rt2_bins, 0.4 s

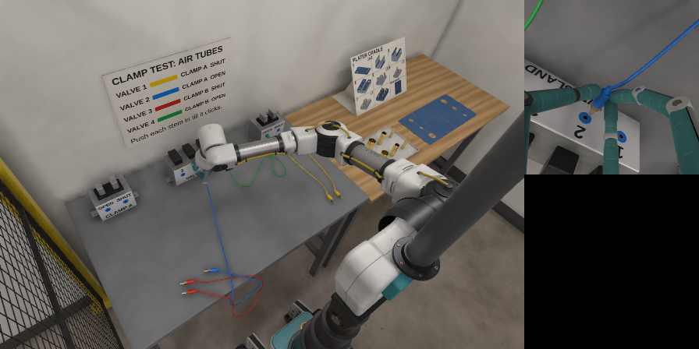R 683 89 928, 29 1 -96, -4 100 0, 6, tips 0 -20 199, 4 1 199, -4 1 201. Base. Camera -48 444 1955, 47 -42 -78, -59 -81 8

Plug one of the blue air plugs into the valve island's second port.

0 133 128 125 128 128 128 234 128 126 129 130 129 130 126 130 130 128 128 128
